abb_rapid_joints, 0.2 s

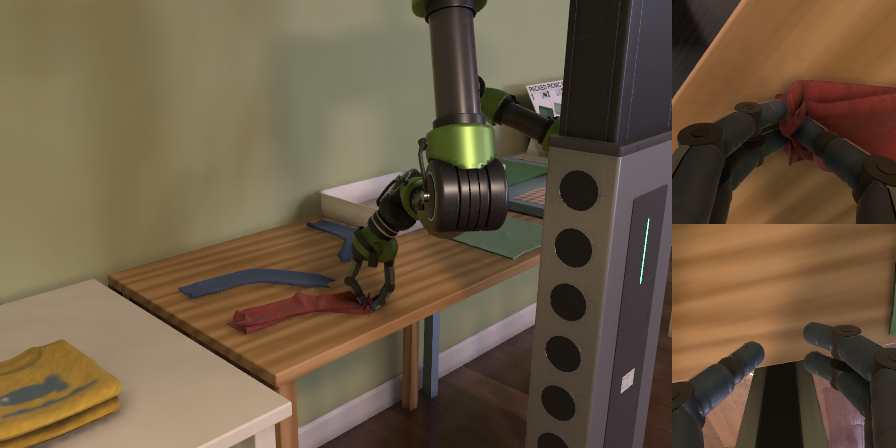R joints -14 -22 133 37 -93 119, 308 -97 161, 0 0 -100, -13 -99 0, 27, tips 0 -23 145, 12 22 146, -12 21 146. L joints -38 -34 115 -43 -73 -95, 266 175 19, 4 3 -100, 80 59 5, 3, tips 0 15 145, 12 -6 147, -12 -4 148. Torso joints 699. Base. Camera -612 1091 589, 69 -65 -31, -69 -73 -1
T_ROB_R: MoveAbsJ [-13.7,-22.3,132.9,37.1,-93.1,118.9], vmax, fine, tool0;
T_ROB_R: g_MoveTo 27.0;
T_ROB_R: Set_thumb [0.0,-22.7,145.4];
T_ROB_R: Set_index [11.5,21.7,146.4];
T_ROB_R: Set_middle [-11.5,21.2,146.1];
T_ROB_L: MoveAbsJ [-38.2,-34.2,115.2,-43.4,-73.0,-95.0], vmax, fine, tool0;
T_ROB_L: g_MoveTo 2.7;
T_ROB_L: Set_thumb [0.0,14.8,145.3];
T_ROB_L: Set_index [11.5,-6.3,147.4];
T_ROB_L: Set_middle [-11.5,-3.7,147.8];
Set_torso [698.7];
Set_base [0.0,0.0,0.0];

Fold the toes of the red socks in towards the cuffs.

T_ROB_R: g_MoveTo 26.8;
T_ROB_R: Set_thumb [0.0,-22.8,145.6];
T_ROB_R: Set_index [11.5,22.0,146.6];
T_ROB_R: Set_middle [-11.5,21.1,146.1];
T_ROB_L: MoveAbsJ [-32.4,-34.1,118.9,-42.4,-74.9,-98.1], vmax, fine, tool0;
T_ROB_L: g_MoveTo 0.0;
T_ROB_L: Set_thumb [0.0,14.1,145.2];
T_ROB_L: Set_index [11.5,-4.3,146.4];
T_ROB_L: Set_middle [-11.5,-0.7,146.8];
Set_base [-0.1,-0.1,0.0];
